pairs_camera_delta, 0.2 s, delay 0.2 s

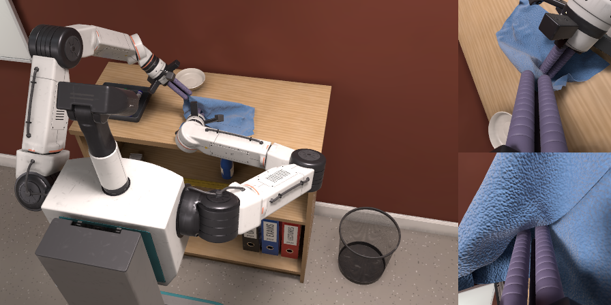R -110 -142 1895, 5 -38 92, 89 44 13, 10. L -148 -205 1811, 68 55 49, -48 84 -26, 8. Camera 1731, -6 -65 -75

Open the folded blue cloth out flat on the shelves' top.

R: position x=+9 y=-8 z=+13 grip=-1 | L: position x=-5 y=-2 z=+10 rotation rx=-0.3 ry=-2.7 rz=-3.0 grip=-4
